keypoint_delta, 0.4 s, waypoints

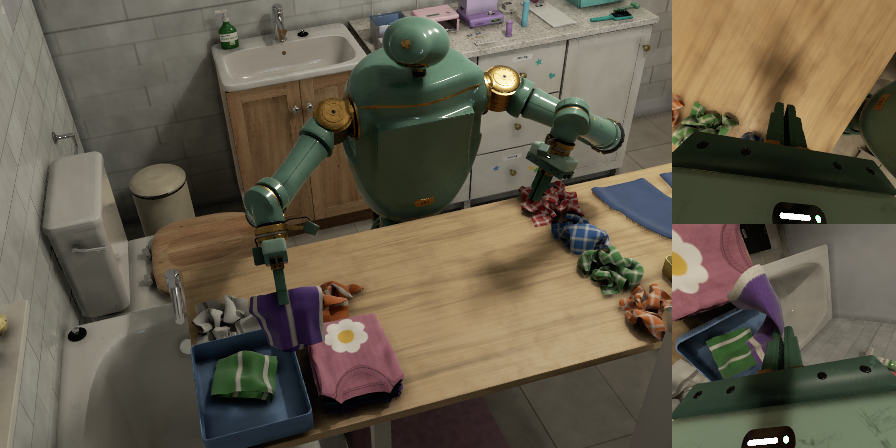R -179 987 1022, 12 73 -68, 12 -69 -72, 4. L 420 1033 1391, -34 92 -18, -55 -5 83, 4. Base. Camera 1243, -4 62 79, 100 7 0

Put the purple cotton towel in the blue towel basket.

R433528438498486483497476481 L500500500498500503503501496 B500500500
